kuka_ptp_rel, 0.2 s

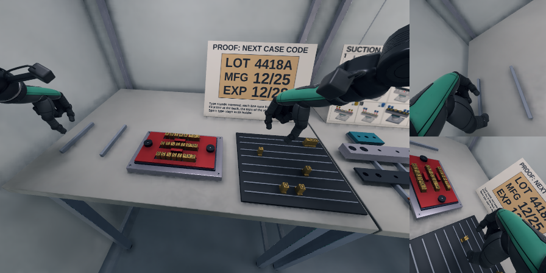R joints 132 78 -103 130 88 -65 29, 459 -206 133, 0 0 -100, 90 43 0, 26, tips 14 18 125, 15 76 125, 6 44 74, -10 40 66, -22 39 59. L joints 84 79 -60 107 68 -73 37, 555 384 101, 0 0 -100, -99 -16 0, 26, tips 15 -18 124, 15 -75 125, 6 -43 74, -10 -40 66, -21 -39 60. Torso joints 180. Base. Camera 181 -4 372, 74 -4 -67, -5 -100 1

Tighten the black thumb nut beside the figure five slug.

END
